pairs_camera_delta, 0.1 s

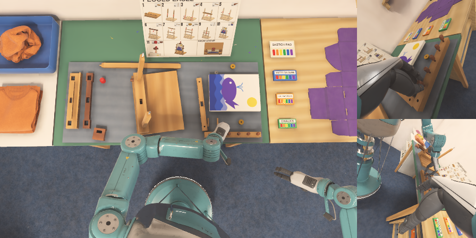R 451 247 988, -1 18 98, -86 -50 9, 96, tips 15 -12 123, 21 106 124, 4 106 125. L 183 66 1096, 0 18 98, -50 85 -16, 6, tips 15 -36 124, 24 -58 125, 6 -56 125. Base. Camera 1154, 0 -18 -98

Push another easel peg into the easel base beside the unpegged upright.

R: position x=+0 y=+0 z=+0 | L: position x=+0 y=+0 z=+0 grip=-6 thumb thumb_x=+1 thumb_y=-8 thumb_z=-3 index index_x=-1 index_y=+6 index_z=-1 middle middle_x=+0 middle_y=+2 middle_z=-1 | base forward=+0 left=+0 turn_left=+0.0
